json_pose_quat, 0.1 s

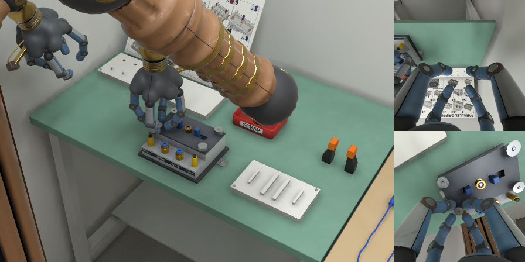R 475 71 84, 0 0 -100, -88 -48 0, 30, tips 0 -25 179, 24 0 179, 0 25 179, -25 0 179. L 380 304 221, 46 7 -88, -72 61 -33, 50, tips 0 35 179, 35 0 179, 0 -35 179, -34 0 179. Base. Camera -348 -800 1102, 56 50 -66, 67 -74 0
{"right": {"position": [0.475, 0.071, 0.084], "rotation": [0.001, 0.859, -0.512, 0.003], "gripper": 0.030, "thumb": [0.000, -0.025, 0.179], "index": [0.024, 0.000, 0.179], "middle": [0.000, 0.025, 0.179], "ring": [-0.025, 0.000, 0.179]}, "left": {"position": [0.380, 0.304, 0.221], "rotation": [0.228, -0.434, 0.869, -0.076], "gripper": 0.050, "thumb": [0.000, 0.035, 0.179], "index": [0.035, 0.000, 0.179], "middle": [0.000, -0.035, 0.179], "ring": [-0.034, 0.000, 0.179]}, "base": [0.000, 0.000, 0.000]}

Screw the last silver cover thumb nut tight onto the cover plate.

{"right": {"position": [0.475, 0.072, 0.082], "rotation": [0.000, 0.879, -0.477, -0.001], "middle": [0.000, 0.024, 0.179], "ring": [-0.025, 0.000, 0.178]}, "left": {"gripper": 0.049, "thumb": [0.000, 0.034, 0.178], "index": [0.035, 0.000, 0.178], "middle": [0.000, -0.034, 0.178], "ring": [-0.034, 0.000, 0.178]}}
